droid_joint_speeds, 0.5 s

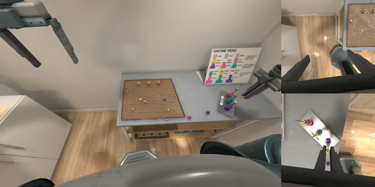R joints 87 102 -87 99 -89 89 -86, 350 -716 995, 0 0 -100, -99 12 0, 12. L joints 113 47 -80 110 -65 109 -112, 504 249 1249, 0 0 -100, 0 -100 0, 128. Torso joints 739. Base. Camera 128 -15 1457, 61 -11 -79, -18 -98 0

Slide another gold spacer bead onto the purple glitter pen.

[-0.12, -0.02, -0.15, -0.02, -0.02, -0.27, 0.00, 0.92, 0.00, 0.00, 0.00, 0.00, 0.00, 0.00, 0.00, 0.00, 0.000, 0.000, 0.000, 0.000]
